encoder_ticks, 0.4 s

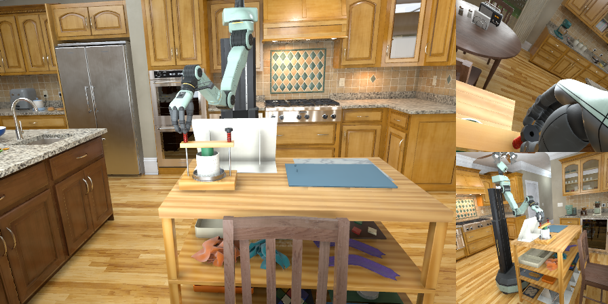R joints 31 32 91 1 -86 0, 673 -331 256, 0 1 -100, 86 -51 0, 23, tips 17 35 148, 31 76 150, 8 78 150, -14 52 67. Torso joints 842. Base. Camera 1943 -246 496, -96 7 -27, 9 100 -3
2401,2414,3080,2055,1070,2045,23,17,35,148,31,76,150,8,78,150,-14,52,67,842,0,0,2048

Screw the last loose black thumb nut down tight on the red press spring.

2345,2419,3072,1875,1041,2297,8,24,62,139,28,62,145,8,64,144,-14,51,67,842,0,0,2048
